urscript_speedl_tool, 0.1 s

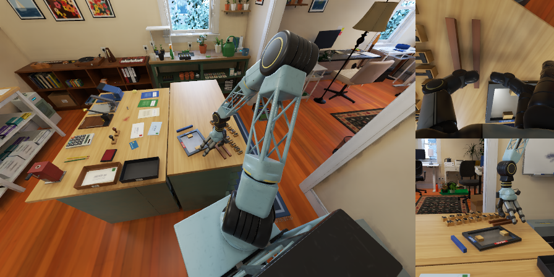R 64 799 651, -6 100 -3, -87 -7 -49, 21, tips 0 -23 158, 30 120 161, 0 21 160, -30 120 160. Camera 847, 0 74 68, 100 0 0

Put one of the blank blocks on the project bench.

speedl(in_tool([-0.109, 0.147, 0.008, 0.00, 0.00, 0.00]), a=5)
rq_move(210)
set_thumb([0.000, -0.031, 0.002])
set_index([0.000, 0.000, 0.000])
set_middle([0.000, 0.034, 0.000])
set_ring([0.000, 0.011, -0.007])
